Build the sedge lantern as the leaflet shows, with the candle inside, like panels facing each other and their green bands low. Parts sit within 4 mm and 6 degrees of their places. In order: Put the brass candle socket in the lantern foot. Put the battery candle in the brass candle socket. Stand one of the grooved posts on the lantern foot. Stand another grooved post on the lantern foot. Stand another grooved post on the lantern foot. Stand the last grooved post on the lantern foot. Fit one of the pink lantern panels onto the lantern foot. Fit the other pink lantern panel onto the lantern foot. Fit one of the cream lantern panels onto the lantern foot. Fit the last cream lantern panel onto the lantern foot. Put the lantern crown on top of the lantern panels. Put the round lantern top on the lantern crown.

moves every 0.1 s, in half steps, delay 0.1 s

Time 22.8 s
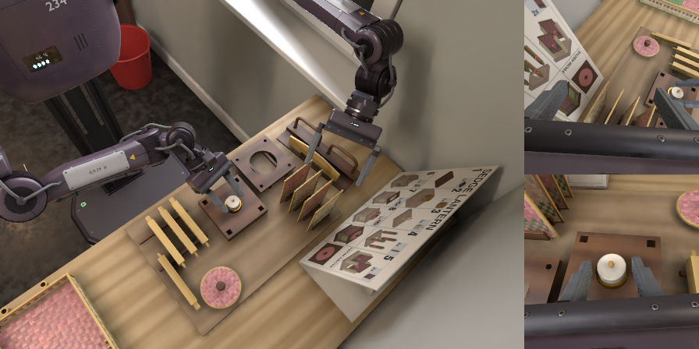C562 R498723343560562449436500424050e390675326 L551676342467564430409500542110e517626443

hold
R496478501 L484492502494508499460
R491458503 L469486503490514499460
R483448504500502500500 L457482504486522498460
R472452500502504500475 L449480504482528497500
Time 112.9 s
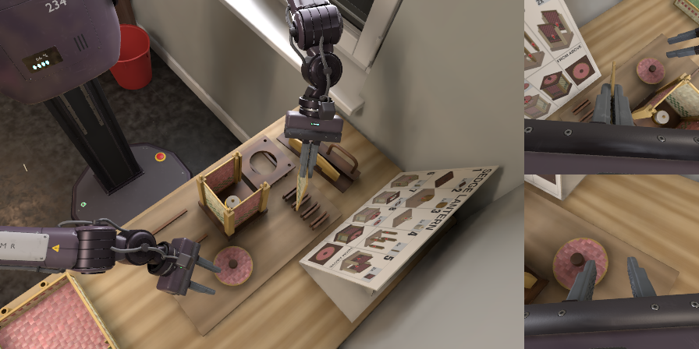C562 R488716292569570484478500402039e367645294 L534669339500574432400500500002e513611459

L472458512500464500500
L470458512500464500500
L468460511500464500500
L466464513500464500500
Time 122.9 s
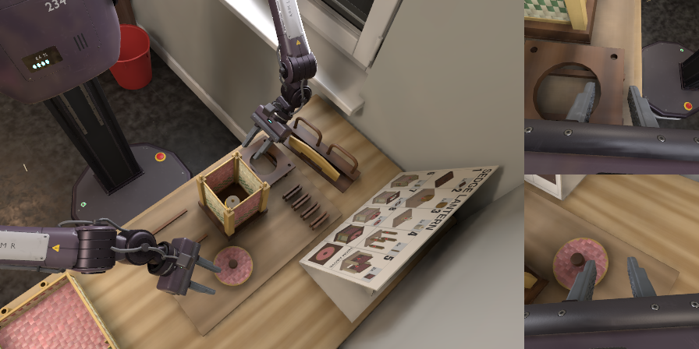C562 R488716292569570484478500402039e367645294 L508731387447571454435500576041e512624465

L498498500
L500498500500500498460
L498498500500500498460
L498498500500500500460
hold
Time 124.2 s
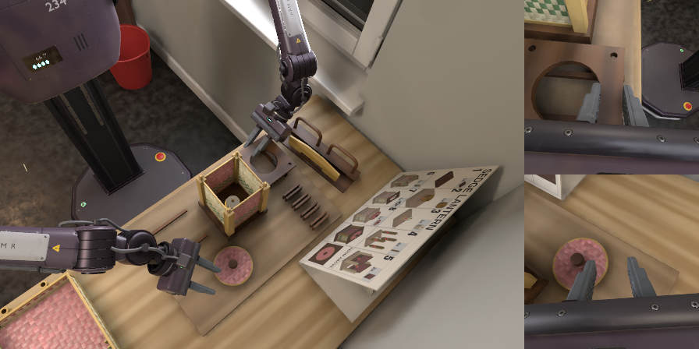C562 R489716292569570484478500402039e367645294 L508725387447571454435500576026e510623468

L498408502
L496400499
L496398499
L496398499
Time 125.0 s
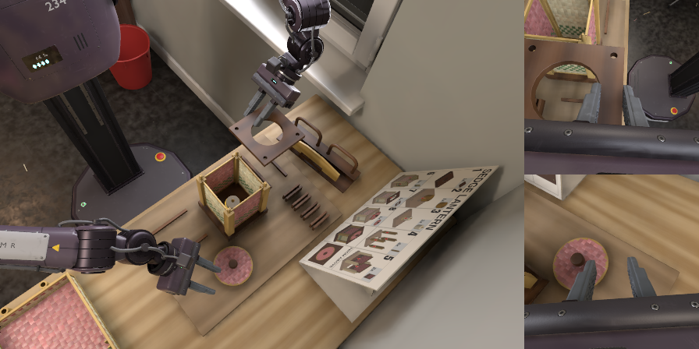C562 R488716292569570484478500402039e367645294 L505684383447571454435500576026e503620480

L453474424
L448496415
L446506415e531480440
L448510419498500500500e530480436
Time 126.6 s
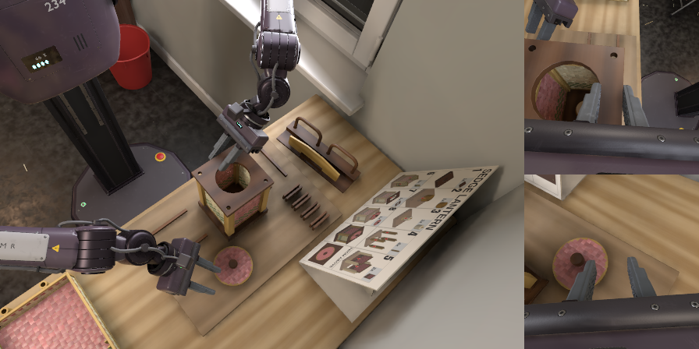C562 R488716292569570484478500402039e367645294 L487688353446571455436500577026e514616458

L498508502
L498510500
L498510500
L498508500
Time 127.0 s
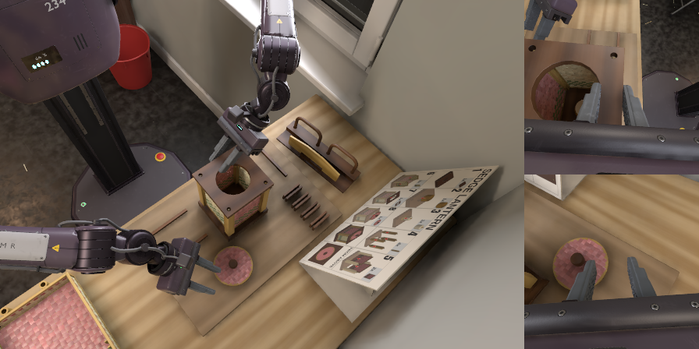C562 R488716292569570484478500402039e367645294 L487690353446571456436500577026e514616457

L498508502
L496508501
hold
hold
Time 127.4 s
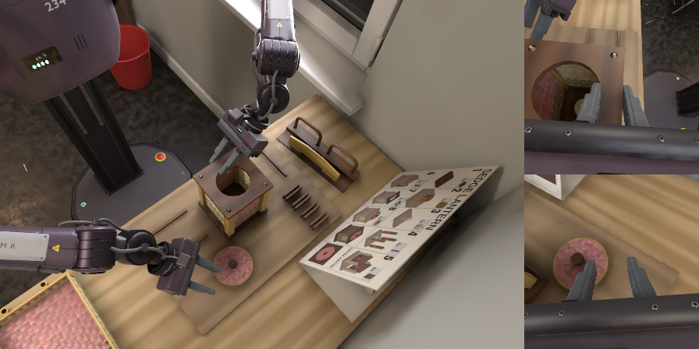C562 R488716292569570484478500402039e367645294 L487692353446571455436500577026e515617457

L498500502
hold
L498500502500500500516
hold
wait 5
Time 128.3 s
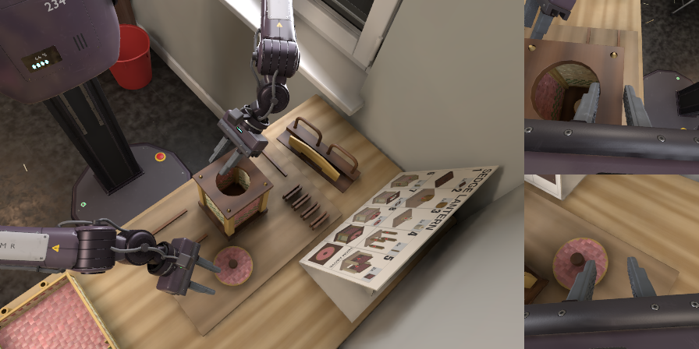C562 R488716292569570484478500402039e367645294 L487692353446571455436500577042e515617457

L496498499
R498496502500498500500 L496494499
R502494512500492500500 L498474500
R507492523500486500500 L502450502500500498500
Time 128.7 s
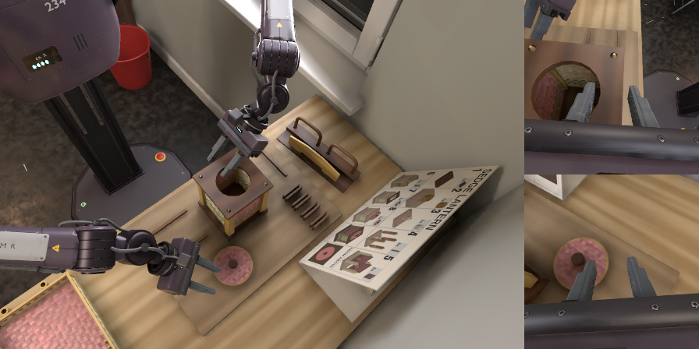C562 R489716293570570486481500402039e367645294 L487690353446571455436500577042e514616458

R513488536500480502500 L510432512503498496500
R515484545500474502500 L523422524505498493500
R518486543500474502500 L534418529507500491500
R517494537500478502500 L538424532509500491500
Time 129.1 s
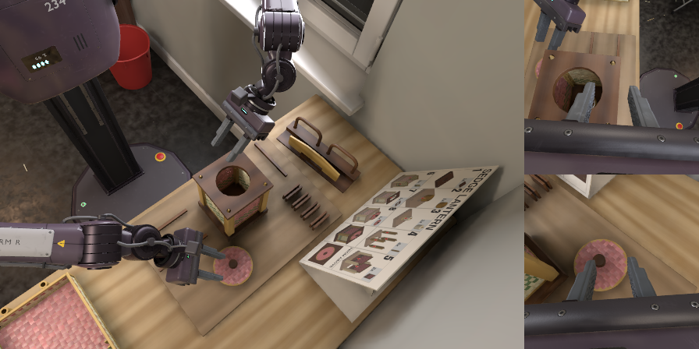C562 R493713302570571498498499400039e371643294 L492674358450575457435501576042e512613463

R515508522500486502500 L531440525507498493500
R511520510 L520456517505498495500
R504514503500498500500 L509476509505500497500
R498504502
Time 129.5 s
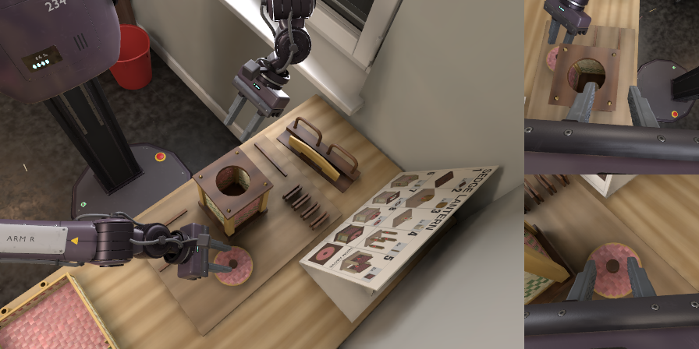C562 R496716305569572503505499400039e375644295 L498665362454579460434500576042e512611464

hold
hold
hold
hold
R504514501502500498500
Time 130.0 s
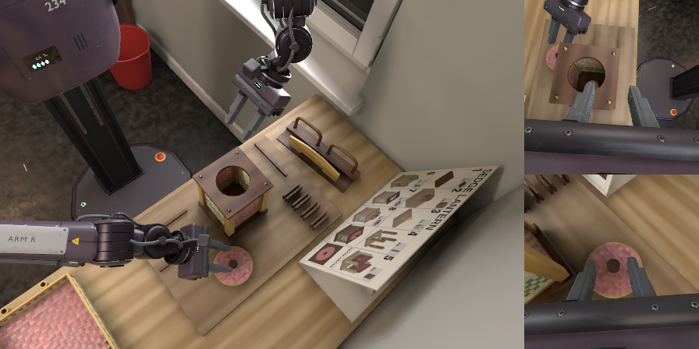C562 R496716305569572503505499400039e375644295 L498665362454579460435500576042e512611464

R510528500
R512534500
R512532502
R510530501500502500500
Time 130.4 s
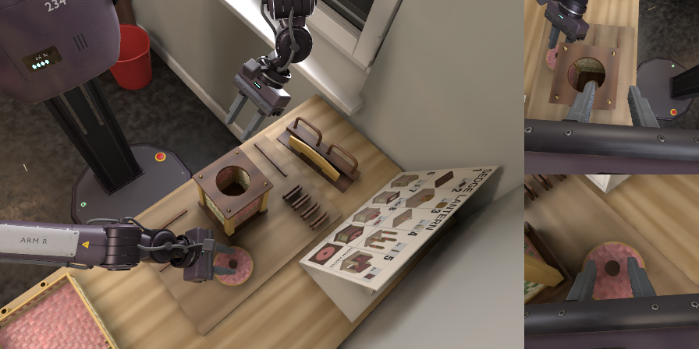C562 R499724305569572504505500400039e379647298 L498665362454579460435500576042e512611464

R508524501
R502512500
hold
R498498500
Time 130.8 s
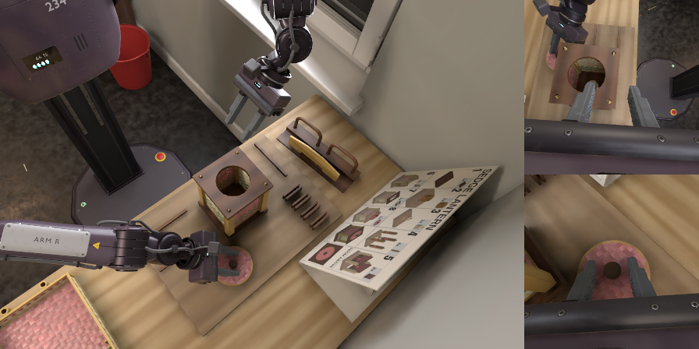C562 R500727305569572503504500400039e381649299 L498665362454579460435500576042e512611464

R498498500500500500461
hold
hold
hold
hold
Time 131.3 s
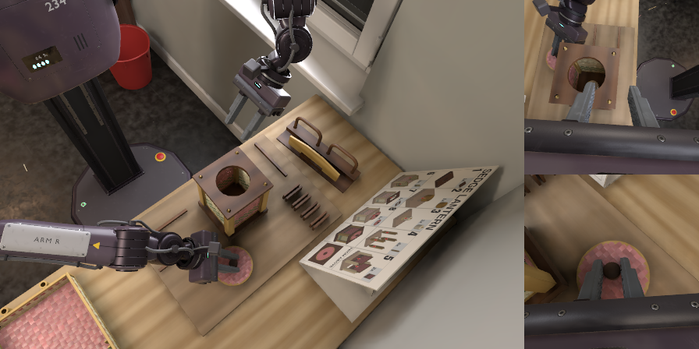C562 R500727305569572503504500400020e381649299 L498665362454579460435500576042e512611464

hold
R496486499
R497462495
R497432493500496498500
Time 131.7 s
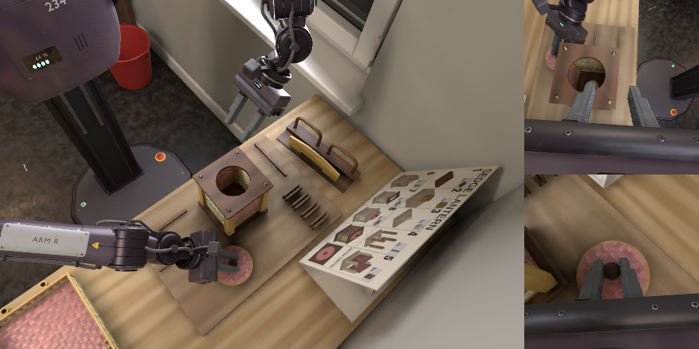C562 R500723304569572503504500400020e380647298 L498665362454579460435500576042e512611464

R497410493500492498500
R497398495500490500500
R498394498500490500500
R498392498500488500500
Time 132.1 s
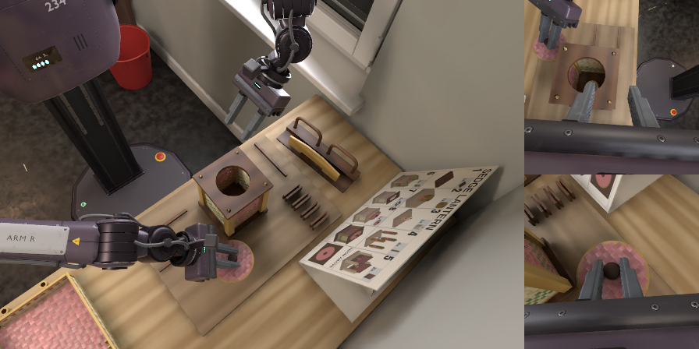C562 R500702303570571508511500401020e377637294 L498665362454579460435500576042e512611464

R498392498500488500500
R496400514500488500500
R495416544500486500500
R495440574500486500500
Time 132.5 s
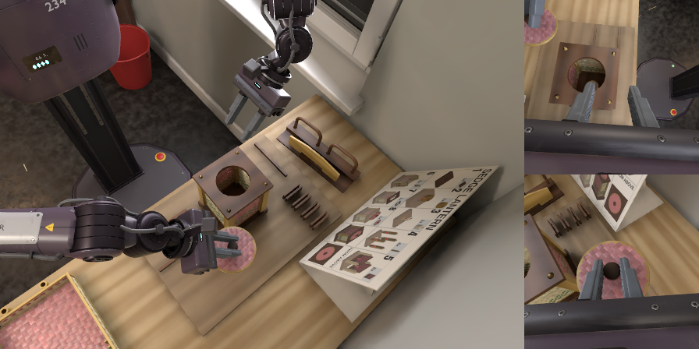C562 R500681307569571514521500402020e377627292 L498665362454579460435500576042e512611464

R494470594500488500500e519486505
R494490604500488500500e523496508
R494496608500488500500e525498508
R493498602500488500500e529504510 Le501494496
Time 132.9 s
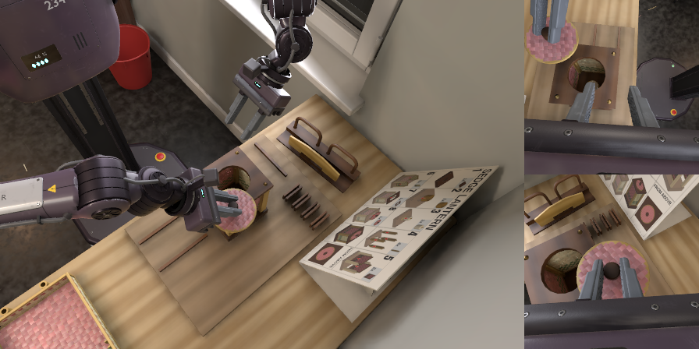C562 R499678329567572521530500404020e381625293 L498665362454579460435500576042e512611464

R492496590500490500500
R494504568500492500500
R494522538
R496522514502498498500
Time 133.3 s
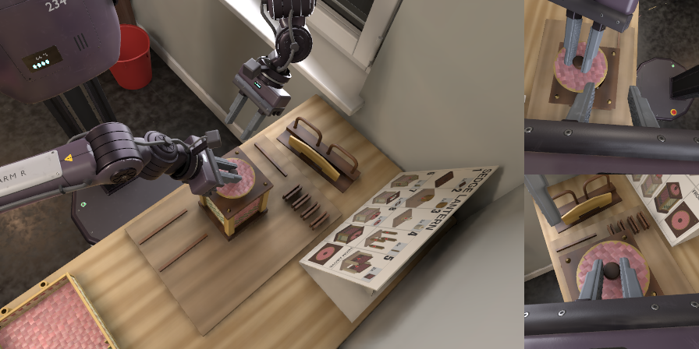C562 R499680344565572524535500406020e386627295 L498665362454579460435500576042e512610464

R495510503
hold
hold
hold
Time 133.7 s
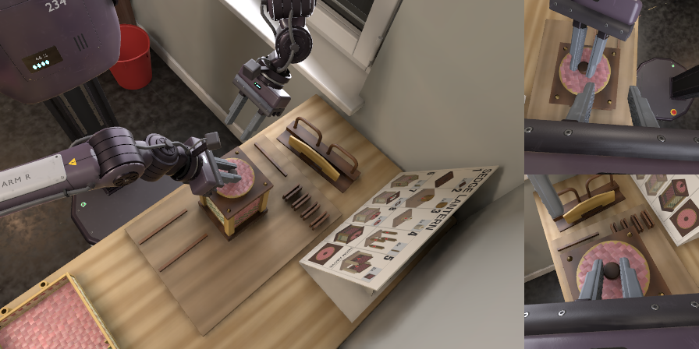C562 R499681344565571525535500406020e385628295 L498665362454579460435500576042e512610464

hold
R498498500
R498502500498500500500
R498504502498500502500
R498504502
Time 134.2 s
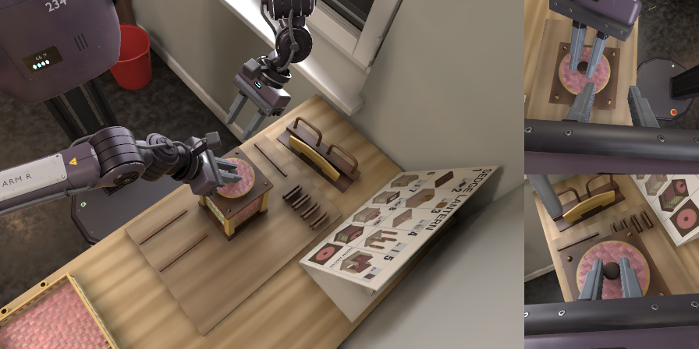C562 R499682344565572524535500406020e386628295 L498665362454579460435500576042e512610464

R500504502
R498506502
R496508501
R496508499
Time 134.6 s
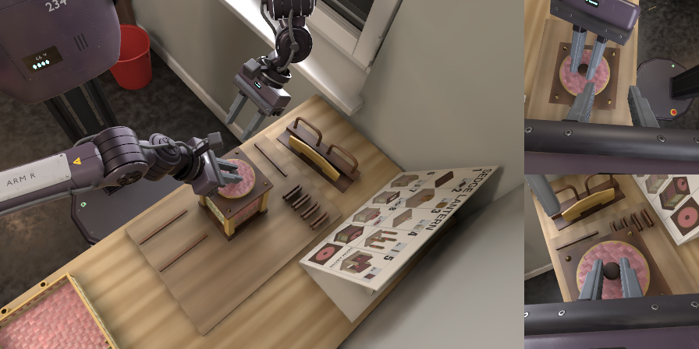C562 R499683345565572524535500406020e386629296 L498665362454579460435500576042e512610464

R498508500
R498508500
R498506502500500500515
R496502501
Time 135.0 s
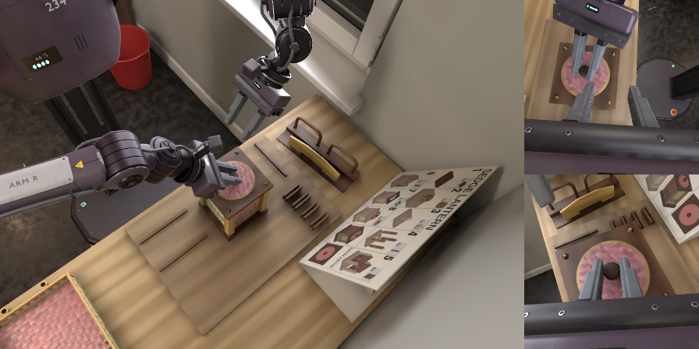C562 R499685345565572524535500406020e386630296 L498665362454579460435500576042e512610464

R496502501
hold
hold
hold
